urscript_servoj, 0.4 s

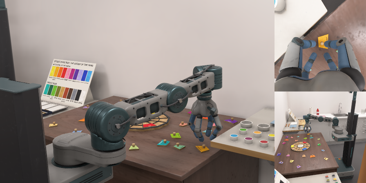R joints 85 -71 76 13 -71 90 -39, 576 -222 909, 1 0 -100, -10 99 0, 43, tips 0 -32 157, 30 0 156, 0 30 156, -30 0 156. Torso joints 594. Base. Camera -790 -1042 1508, 73 63 -25, 64 -76 -5
servoj([1.4881, -1.2367, 1.3338, 0.2264, -1.2459, 1.5714, -0.6804])
rq_move(187)
set_thumb([0.000, -0.032, 0.157])
set_index([0.030, 0.000, 0.156])
set_middle([0.000, 0.030, 0.156])
set_ring([-0.030, 0.000, 0.156])
set_torso([0.594])
set_base([0.000, 0.000, 0.0000])

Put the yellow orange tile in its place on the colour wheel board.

servoj([1.5188, -1.2588, 1.3296, 0.2424, -1.2870, 1.5691, -0.6967])
rq_move(207)
set_thumb([0.000, -0.027, 0.155])
set_index([0.024, 0.000, 0.155])
set_middle([0.000, 0.024, 0.155])
set_ring([-0.023, 0.000, 0.155])
set_base([0.000, 0.000, 0.0001])
